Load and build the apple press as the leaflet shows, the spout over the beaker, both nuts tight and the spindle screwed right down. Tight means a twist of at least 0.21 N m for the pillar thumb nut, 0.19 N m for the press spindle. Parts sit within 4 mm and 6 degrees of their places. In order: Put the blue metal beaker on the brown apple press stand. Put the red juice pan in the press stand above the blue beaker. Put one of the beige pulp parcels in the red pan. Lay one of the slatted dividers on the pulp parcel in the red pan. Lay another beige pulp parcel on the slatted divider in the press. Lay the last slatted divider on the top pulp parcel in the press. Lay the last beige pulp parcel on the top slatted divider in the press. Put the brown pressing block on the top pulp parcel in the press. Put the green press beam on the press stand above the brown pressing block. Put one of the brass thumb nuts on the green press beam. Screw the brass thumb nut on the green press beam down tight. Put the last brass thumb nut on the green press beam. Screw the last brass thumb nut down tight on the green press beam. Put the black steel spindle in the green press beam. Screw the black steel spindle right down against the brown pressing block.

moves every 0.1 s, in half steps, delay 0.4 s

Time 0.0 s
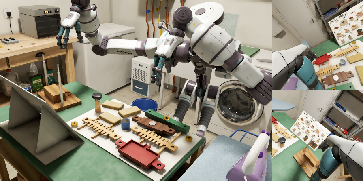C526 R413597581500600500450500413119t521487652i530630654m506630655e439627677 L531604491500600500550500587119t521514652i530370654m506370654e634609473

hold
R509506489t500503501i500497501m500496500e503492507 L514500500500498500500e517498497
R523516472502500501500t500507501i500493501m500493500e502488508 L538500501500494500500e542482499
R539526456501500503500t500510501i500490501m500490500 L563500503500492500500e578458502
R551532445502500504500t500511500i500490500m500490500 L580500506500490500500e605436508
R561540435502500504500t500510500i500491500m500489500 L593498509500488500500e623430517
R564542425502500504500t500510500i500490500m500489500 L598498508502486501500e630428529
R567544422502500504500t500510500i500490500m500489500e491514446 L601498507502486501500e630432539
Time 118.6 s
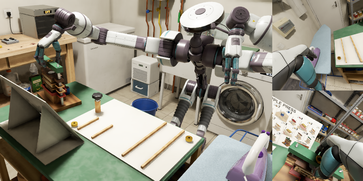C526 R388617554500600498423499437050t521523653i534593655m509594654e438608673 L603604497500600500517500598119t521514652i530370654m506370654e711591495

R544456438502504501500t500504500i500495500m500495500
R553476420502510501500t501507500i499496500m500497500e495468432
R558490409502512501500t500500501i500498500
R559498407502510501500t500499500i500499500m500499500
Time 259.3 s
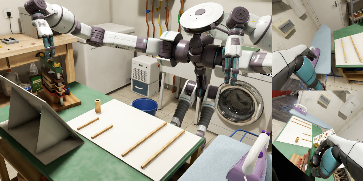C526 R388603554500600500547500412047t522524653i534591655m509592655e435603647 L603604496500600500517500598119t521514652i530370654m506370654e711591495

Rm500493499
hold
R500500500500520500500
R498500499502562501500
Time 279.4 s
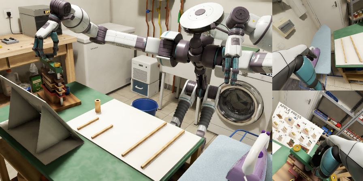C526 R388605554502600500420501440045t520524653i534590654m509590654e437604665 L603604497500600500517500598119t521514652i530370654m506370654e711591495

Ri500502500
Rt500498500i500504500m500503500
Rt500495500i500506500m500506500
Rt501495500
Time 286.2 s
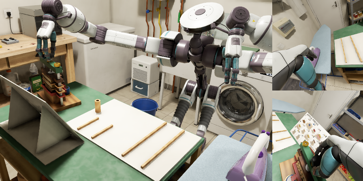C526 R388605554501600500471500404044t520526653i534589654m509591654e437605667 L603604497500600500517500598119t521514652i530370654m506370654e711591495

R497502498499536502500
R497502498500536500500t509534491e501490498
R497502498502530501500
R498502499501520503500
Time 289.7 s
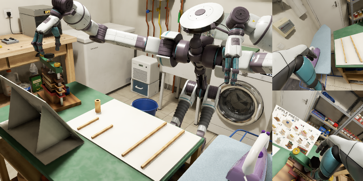C526 R390597555500600500429500430066t521515653i534601655m509602655e438602666 L603604497500600500517500598119t521514652i530370654m506370654e711591495

R572498541501510498500e505512525
R558498532501508498500
R544498524
R529500514502502497500
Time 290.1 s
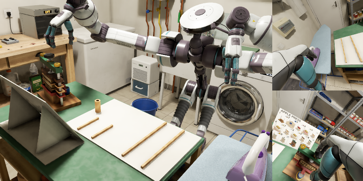C526 R406592564499600500424500435084t521506653i534611655m509610655e439603674 L603604497500600500517500598119t521514652i530370654m506370654e711592495

R513500506
hold
hold
hold
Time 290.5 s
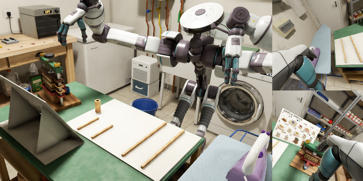C526 R420591571499600499420499440099t521498653i534618655m509618655e441605680 L603604497500600500517500598119t521514652i530370654m506370654e711591495

hold
hold
hold
hold
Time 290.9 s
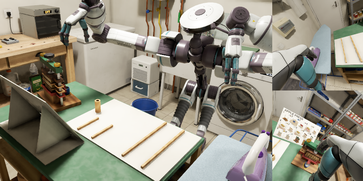C526 R421591572500600500420501440099t521498653i534618655m509618655e441605680 L603604497500600500517500598119t521514652i530370654m506370654e711591495

hold
hold
hold
hold
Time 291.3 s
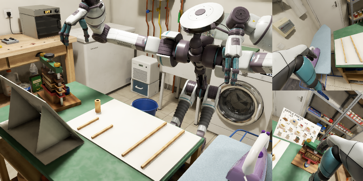C526 R421591572501600500420501440099t521498653i534618655m509618655e441605680 L603604497500600500517500598119t521514652i530370654m506370654e711591495

hold
hold
hold
hold
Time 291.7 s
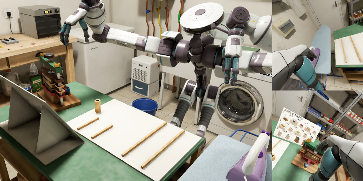C526 R421591572501600500420501440099t521498653i534618655m509618655e441605680 L603604497500600500517500598119t521514652i530370654m506370654e711591495

done
